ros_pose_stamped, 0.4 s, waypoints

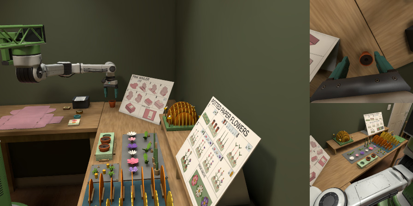R 972 -168 883, -1 0 -100, -1 100 0, 75. Base. Camera -910 -1089 1445, 92 28 -29, 29 -96 -1
pose: {position: {x: 0.9720, y: -0.1683, z: 0.8833}, orientation: {x: 0.004, y: -1.000, z: -0.001, w: 0.007}}
gripper: {position: 0.0751}
base: {forward: 0.0000, left: 0.0000, turn_left: 0.000}

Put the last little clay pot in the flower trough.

pose: {position: {x: 1.0065, y: -0.1554, z: 0.8541}, orientation: {x: 0.004, y: -1.000, z: -0.001, w: 0.003}}
base: {forward: 0.0001, left: 0.0000, turn_left: 0.000}
